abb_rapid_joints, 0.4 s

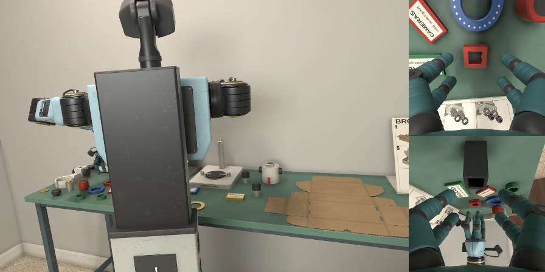R joints 93 -3 -114 109 43 -55 -6, 358 174 892, 40 46 -79, -76 65 0, 53, tips 19 -35 131, 19 35 131, -19 34 131, -19 -34 131. L joints 89 55 -110 81 93 -69 -91, 519 351 849, 0 0 -100, 45 89 0, 60, tips 19 38 131, 19 -38 131, -19 -38 131, -19 38 131. Torso joints 702. Base. Camera -794 -158 1262, 98 2 -20, 1 -100 -7
T_ROB_R: MoveAbsJ [93.0,-2.8,-114.2,108.5,42.9,-54.8,-5.9], vmax, fine, tool0;
T_ROB_R: g_MoveTo 53.4;
T_ROB_R: Set_thumb [18.6,-34.7,130.8];
T_ROB_R: Set_index [18.6,34.9,130.8];
T_ROB_R: Set_middle [-18.6,34.1,130.6];
T_ROB_R: Set_ring [-18.6,-34.4,130.8];
T_ROB_L: MoveAbsJ [89.1,55.4,-110.3,81.2,92.7,-69.1,-91.5], vmax, fine, tool0;
T_ROB_L: g_MoveTo 59.5;
T_ROB_L: Set_thumb [18.6,37.7,130.9];
T_ROB_L: Set_index [18.6,-38.0,131.1];
T_ROB_L: Set_middle [-18.6,-37.8,131.1];
T_ROB_L: Set_ring [-18.6,37.7,131.0];
Set_torso [702.1];
Set_base [0.0,0.0,0.0];

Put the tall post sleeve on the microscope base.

T_ROB_R: MoveAbsJ [88.8,-3.3,-117.3,106.2,37.3,-53.8,-3.5], vmax, fine, tool0;
T_ROB_R: g_MoveTo 54.1;
T_ROB_R: Set_thumb [18.6,-34.5,130.8];
T_ROB_R: Set_index [18.6,35.4,130.9];
T_ROB_R: Set_middle [-18.6,34.5,130.6];
T_ROB_R: Set_ring [-18.6,-33.9,130.9];
T_ROB_L: g_MoveTo 60.1;
T_ROB_L: Set_thumb [18.6,37.9,130.9];
T_ROB_L: Set_index [18.6,-38.4,131.2];
T_ROB_L: Set_middle [-18.6,-38.2,131.2];
T_ROB_L: Set_ring [-18.6,38.1,131.0];
Set_base [-0.1,0.0,0.0];
